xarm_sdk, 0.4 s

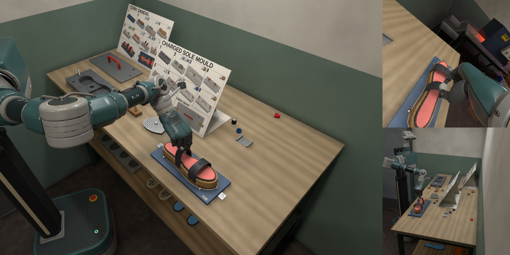R 579 -309 116, 1 -1 -100, 40 -92 1, 7, tips 16 32 124, 15 63 125, 7 45 62, -10 43 56, -22 42 50. Base. Camera 400 -909 772, 25 70 -68, 94 -34 -1
arm.set_servo_cartesian([579.2, -309.4, 115.7, 179.2, -0.5, 23.8])
arm.set_gripper_position(63)
arm.move_thumb(15.6, 31.9, 124.0)
arm.move_index(15.1, 63.4, 125.2)
arm.move_middle(6.7, 44.7, 62.3)
arm.move_ring(-9.9, 43.1, 55.9)
arm.move_little(-21.8, 41.9, 50.5)
base.move(0.0, 0.0, 0.0)

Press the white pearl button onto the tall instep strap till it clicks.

arm.set_servo_cartesian([578.8, -308.5, 115.2, 179.2, -0.5, 23.8])
arm.set_gripper_position(74)
arm.move_thumb(15.6, 30.6, 123.9)
arm.move_index(15.2, 64.7, 125.2)
arm.move_middle(6.6, 44.7, 62.2)
arm.move_ring(-10.0, 42.9, 55.8)
arm.move_little(-21.5, 41.9, 50.4)
base.move(0.0, 0.1, 0.0)
